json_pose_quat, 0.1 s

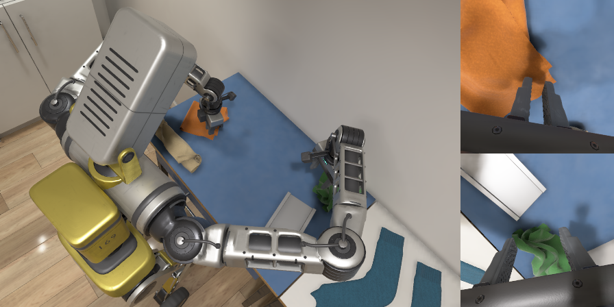R 482 -330 976, 4 1 -100, 43 90 3, 59. L 440 80 834, 1 -1 -100, -41 -91 1, 16. Base. Camera -84 -361 1789, 45 28 -85, 67 -73 11
{"right": {"position": [0.482, -0.330, 0.976], "rotation": [0.020, 0.219, 0.975, 0.011], "gripper": 0.059}, "left": {"position": [0.440, 0.080, 0.834], "rotation": [0.004, 0.978, -0.208, 0.005], "gripper": 0.016}, "base": [0.000, 0.000, 0.000]}

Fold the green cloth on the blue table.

{"right": {"position": [0.483, -0.329, 0.968], "rotation": [0.048, 0.283, 0.958, 0.025], "gripper": 0.056}, "left": {"position": [0.439, 0.080, 0.860], "rotation": [0.026, 0.967, -0.255, 0.009], "gripper": 0.026}}
